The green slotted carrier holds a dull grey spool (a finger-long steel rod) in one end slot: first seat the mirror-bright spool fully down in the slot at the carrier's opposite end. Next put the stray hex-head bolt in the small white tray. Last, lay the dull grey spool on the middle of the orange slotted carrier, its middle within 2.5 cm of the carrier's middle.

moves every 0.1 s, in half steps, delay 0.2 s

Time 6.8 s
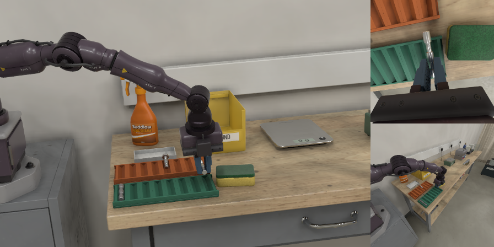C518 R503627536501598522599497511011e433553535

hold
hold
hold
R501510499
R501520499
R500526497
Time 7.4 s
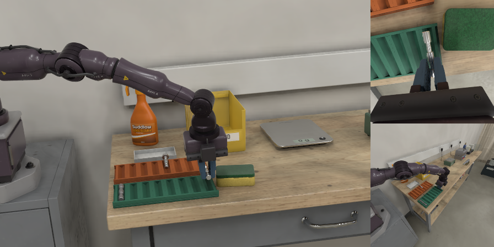C518 R504627534501598521599496511011e434556536

R500524497
R500518500
R500510500
hold
R500500500
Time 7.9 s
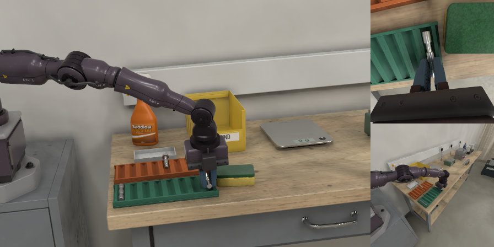C518 R504633534501598521599496511011e434560536

hold
hold
R500500500500500500514
hold
hold
hold
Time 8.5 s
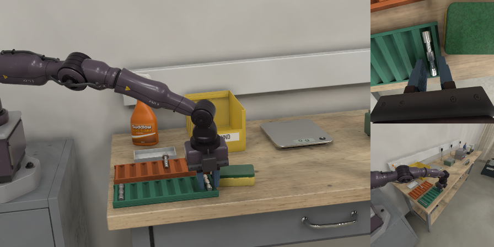C518 R504633534501598521599496511025e434560537

R500496500
R499478504499500501500
R493460513497500500500
R477452534494502500500
R461458555490504501500
R451474570489504503500
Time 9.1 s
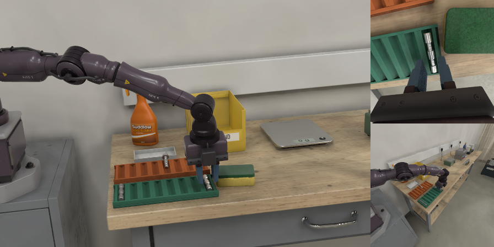C518 R503628536501598520599496511025e433549536

R447490580487504501500
R444500583487504501500
R444504583487504501500
R446504582489504503500
R447504580489504503500
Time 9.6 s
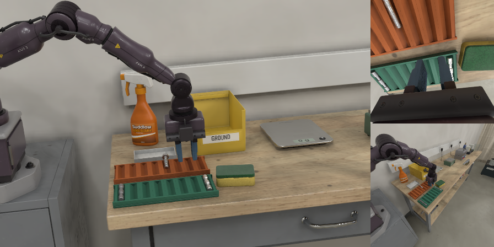C518 R489623556501600508600498507025e429528546

R454502568490504501500
R466502551
R481502527499500501500
R493500510
hold
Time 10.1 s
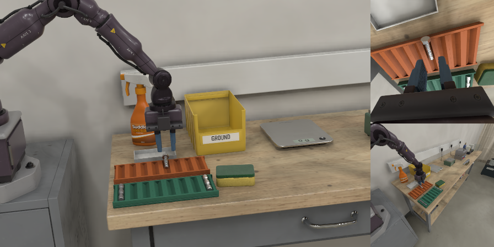C518 R477624574501600500600499504025e428521558

R501500501
R501502501500500500509
R501518501500498500500
R501534501500494500500
R501542501500494500500
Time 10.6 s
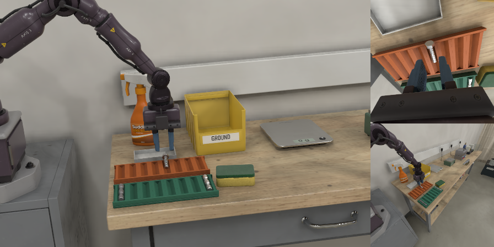C518 R477626575500600500600500505034e428522558

R500542500500496500500
R500530500500498500500
R500516500
R500506500
hold
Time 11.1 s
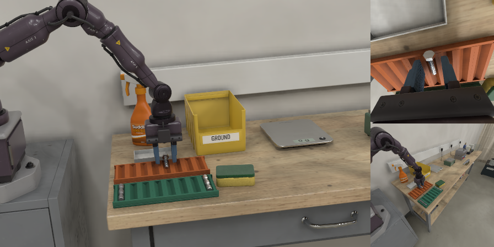C518 R477634575500600500600500508034e432528559

hold
R500500500500500500466
hold
hold
hold
hold
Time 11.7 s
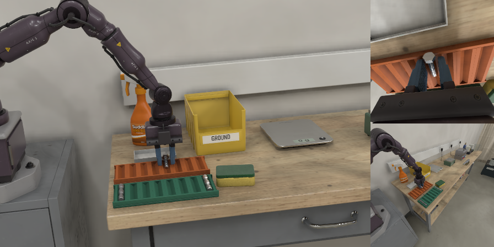C518 R477635575500600500600500508009e432528559

hold
R499492501500502500500
R497476506500508500500
R494466514499520501500
R491472523499540504500
R490480527499554504500
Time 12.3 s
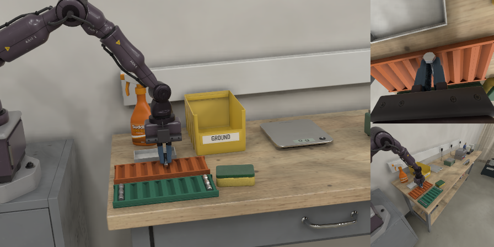C518 R477631576500600500600500504009e430525560

R489488528499558504500
R487494527497558506500
R487498527497558506500
R490498527497558503500
R490498527496558504500
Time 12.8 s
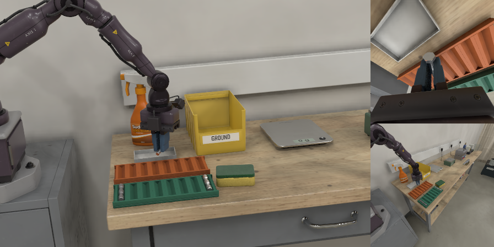C518 R474627583495600499589504455009e429522569

R487500527496558504500
R489502528494558503500
R489502528494558503500
R487502530493558504500
R486502531494552503500
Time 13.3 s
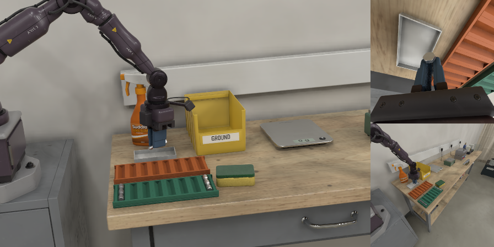C518 R471627590492600498552503414009e427522578

R488502531496538501500
R490502524499522501500
R496502513
R500500503500502500500
R500500500
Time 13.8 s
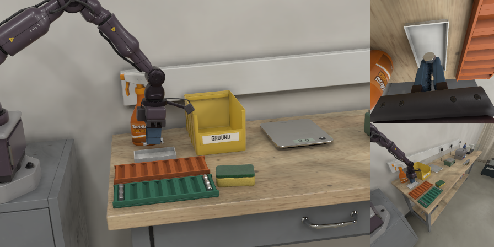C518 R467628598489599498518500402009e426523585

hold
R500506500
R501520501
R501534501
R501538501
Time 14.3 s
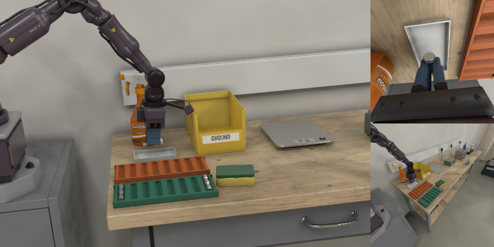C518 R468631598489599498518500402009e426524585

R500532500
R500518500
R500508500
hold
hold
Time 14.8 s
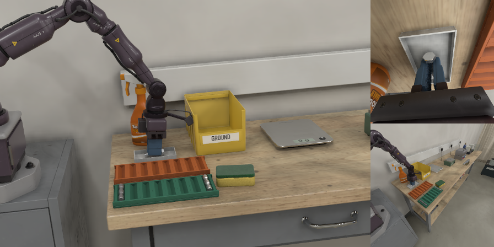C518 R468637598489599498518500402009e429529586

hold
R500500500500500500516
hold
hold
hold
R499490499
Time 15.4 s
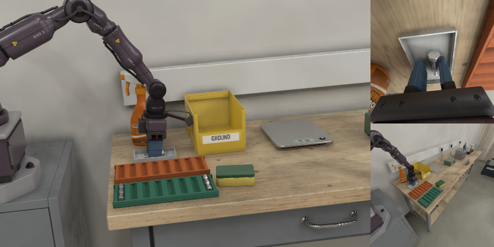C518 R468637598489599498518500402025e429529586

R499470496
R494450483
R490438462500502497500
R486444438
R481466418500502497500
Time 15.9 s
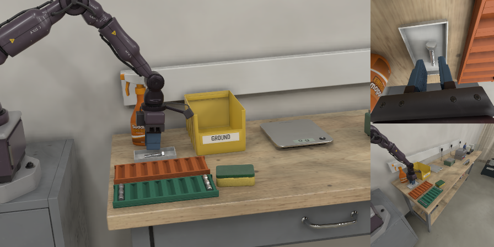C518 R466627594490599498517500402025e425521583

R477486408500504494500
R477496405500504494500
R477500405500502494500
R475502407501502496500
R475500407501504496500
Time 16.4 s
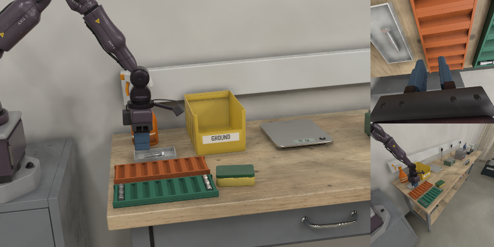C518 R461623570495600499515500401025e421512569

R475500404499504496500
R477502405499502496500
R477502405501502496500
R478500415500502497500
R482500433500502497500
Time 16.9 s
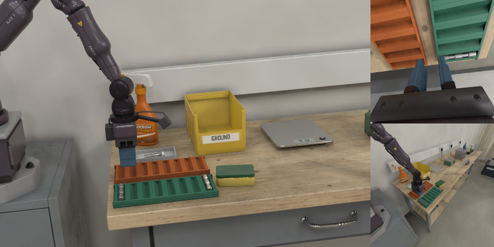C518 R453623541499600500512500401025e418509552

R488500456
R494500480
hold
R500502500
hold
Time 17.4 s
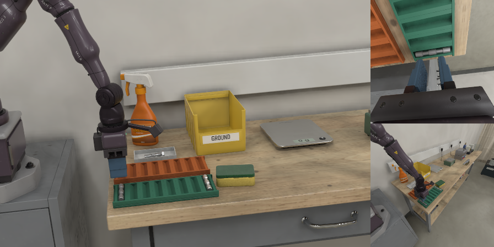C518 R451623533500600500511500401025e416509546

R500504500500500500540
R500512500500500500540
R500524500500500500540
R501532501500500500538
R501534501
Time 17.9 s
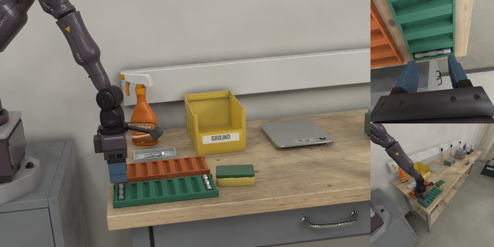C518 R451626533500600500511500401066e418511545

R500532500
R500526500
R500518500
R500512500
R500508500
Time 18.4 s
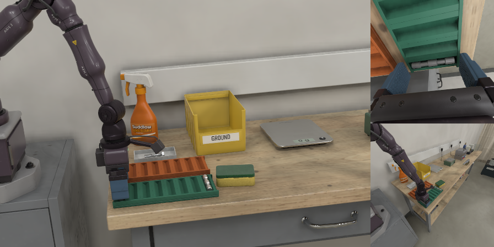C518 R451634533500600500511500401094e422517544

hold
hold
hold
R500500500500500500460
R500500500500500500460
R500500500500500500460
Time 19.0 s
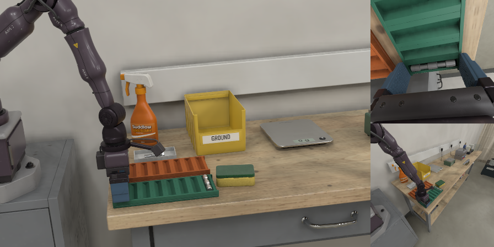C518 R451635533500600500511500401091e422518543

R500500500500500500490
R501490504500500500490
R504470510500500500490
R513456524
R529456550
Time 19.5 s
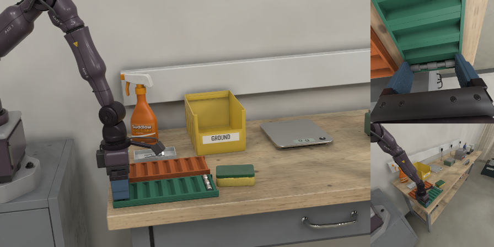C518 R452632534500600500511500401079e421515545

R541468575
R545484585
R548496588
R548506588
R545510579
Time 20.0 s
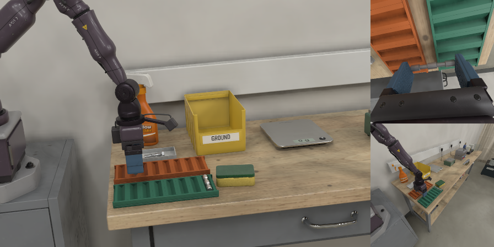C518 R464625556500600500511500401079e422513559

R535510564
R522508543
R510504518
hold
hold
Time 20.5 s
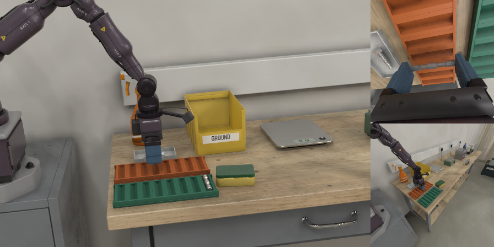C518 R470627568500600500511500401079e426518568

R501512499
R501526499
R501532499
R500528500
R500520500
R500510500
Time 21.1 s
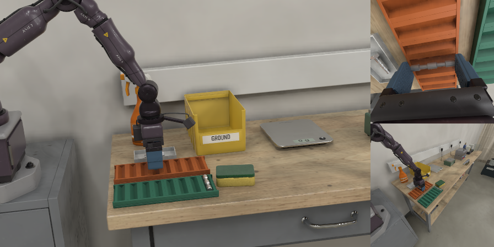C518 R470632568500600500511500401079e429522568

R500504500
hold
hold
R500500500500500500515
hold
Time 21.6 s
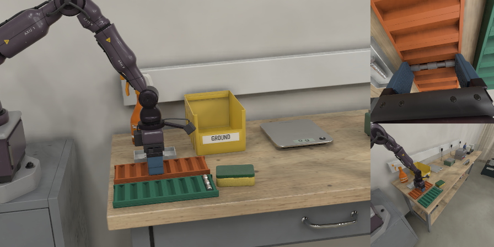C518 R470635568500600500511500401079e429523568

hold
hold
R500498500
R500482500
R500464500
R500440500
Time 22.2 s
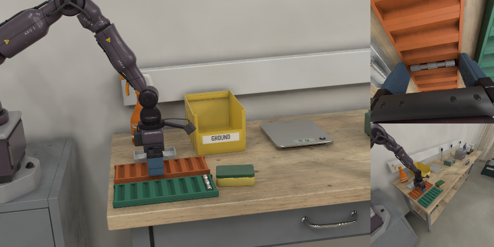C518 R470633568500600500511500401094e428522568

R500424500
R500416500
R500420500
R500436500
R500454500
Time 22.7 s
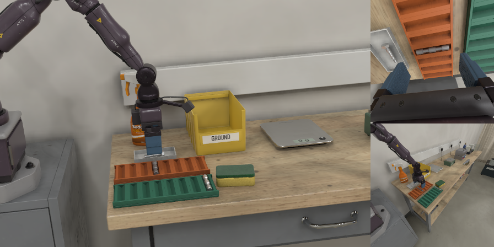C518 R470613568500600500511500401094e419510567

R500476500
hold
hold
hold
hold
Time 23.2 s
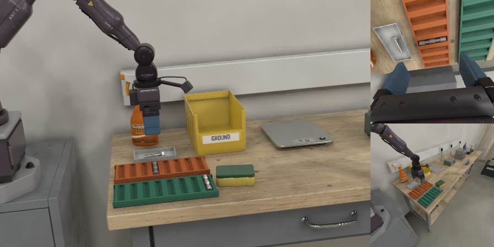C518 R470607568500600500511500401094e416506567

hold
hold
hold
hold
hold
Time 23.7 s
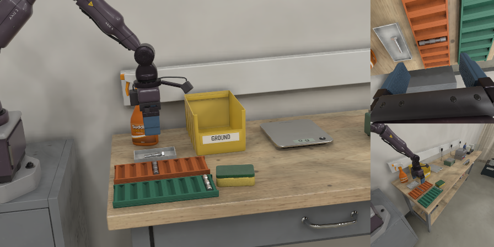C518 R470607568500600500511500401094e416506567

hold
hold
hold
hold
hold
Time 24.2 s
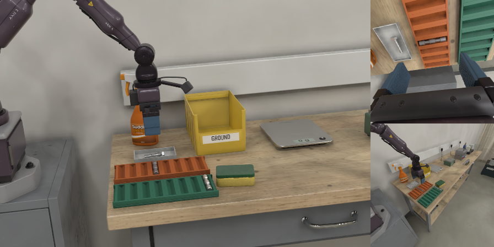C518 R470607568500600500511500401094e416506567

done
